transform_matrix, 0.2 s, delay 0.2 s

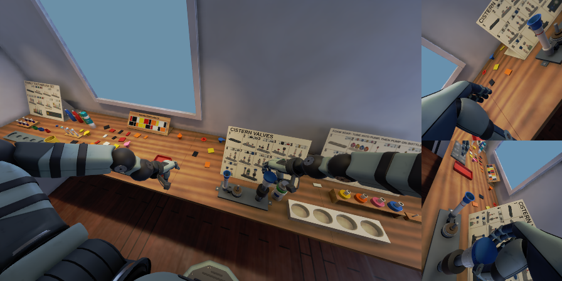R 510 -129 231, 0 0 -100, 68 74 0, 46, tips 12 11 104, 18 69 106, 3 70 105, -11 63 102. L 416 288 192, 0 -1 -100, -100 9 0, 81, tips 13 10 103, 18 -89 104, 3 -89 105, -11 -90 102. Base. Head 16 44. Camera 134 24 751, 69 20 -70, 28 -96 0
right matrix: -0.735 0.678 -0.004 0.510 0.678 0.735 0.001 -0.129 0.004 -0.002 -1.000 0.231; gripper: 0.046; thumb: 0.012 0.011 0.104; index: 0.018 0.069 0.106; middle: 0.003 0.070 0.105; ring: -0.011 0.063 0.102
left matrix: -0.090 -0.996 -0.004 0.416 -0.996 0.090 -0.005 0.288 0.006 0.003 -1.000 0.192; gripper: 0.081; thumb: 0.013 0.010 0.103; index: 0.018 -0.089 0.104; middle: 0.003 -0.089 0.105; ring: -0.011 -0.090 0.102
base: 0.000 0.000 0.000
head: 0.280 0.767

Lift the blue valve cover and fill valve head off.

right matrix: -0.735 0.678 -0.003 0.510 0.678 0.735 0.001 -0.129 0.003 -0.001 -1.000 0.251; gripper: 0.031; thumb: 0.013 0.032 0.101; index: 0.017 0.057 0.104; middle: 0.003 0.062 0.104; ring: -0.011 0.062 0.102
left matrix: -0.090 -0.996 -0.003 0.416 -0.996 0.090 -0.006 0.288 0.006 0.003 -1.000 0.192
